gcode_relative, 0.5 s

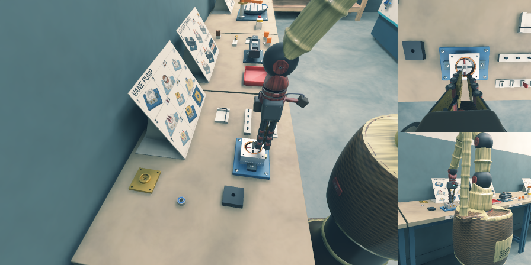R 458 -57 89, 1 0 -100, -6 -100 0, 13. Camera 585 487 613, 11 -73 -67, -99 -11 -4

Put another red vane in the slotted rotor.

G91 G1 X-16.6 Y-51.2 Z42.0 A-0.1 B-0.8 C-0.2 S13.0
